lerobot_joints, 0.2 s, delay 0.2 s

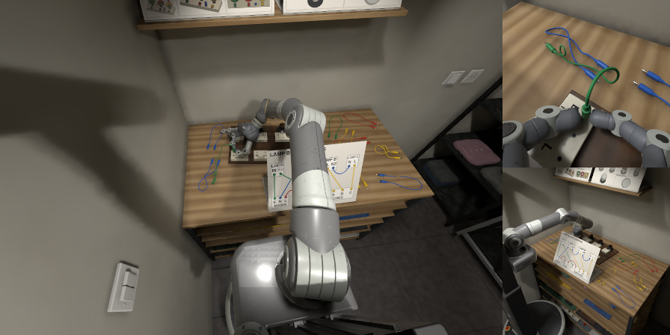R joints 16 78 23 53 -7 90 -62, 700 123 60, -27 69 -68, 93 36 0, 10, tips 0 -19 157, 30 127 155, 0 14 160, -30 123 158. Torso joints 838. Base. Head -9 55. Camera 11 145 876, 56 -9 -82, -16 -99 0
{"j1.pos": 15.8, "j2.pos": 77.7, "j3.pos": 23.0, "j4.pos": 52.9, "j5.pos": -7.2, "j6.pos": 89.9, "j7.pos": -62.4, "grip.pos": 6, "thumb_x.pos": 0.0, "thumb_y.pos": -18.7, "thumb_z.pos": 156.8, "index_x.pos": 30.3, "index_y.pos": 126.9, "index_z.pos": 154.8, "middle_x.pos": 0.0, "middle_y.pos": 14.4, "middle_z.pos": 160.2, "ring_x.pos": -30.3, "ring_y.pos": 123.4, "ring_z.pos": 158.2, "t1.pos": 838.1, "forward.pos": 0.0, "left.pos": 0.0, "turn_left.pos": 0.0, "pan.pos": -9.3, "tilt.pos": 55.1}

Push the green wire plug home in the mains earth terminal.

{"j1.pos": 17.1, "j2.pos": 79.7, "j3.pos": 25.1, "j4.pos": 49.9, "j5.pos": -7.3, "j6.pos": 97.3, "j7.pos": -65.8, "grip.pos": 8, "thumb_x.pos": 0.0, "thumb_y.pos": -18.5, "thumb_z.pos": 157.8, "index_x.pos": 30.3, "index_y.pos": 125.4, "index_z.pos": 156.3, "middle_x.pos": 0.0, "middle_y.pos": 16.3, "middle_z.pos": 160.2, "ring_x.pos": -30.3, "ring_y.pos": 124.6, "ring_z.pos": 158.0, "t1.pos": 838.1, "forward.pos": 0.0, "left.pos": 0.0, "turn_left.pos": 0.0, "pan.pos": -9.3, "tilt.pos": 55.1}
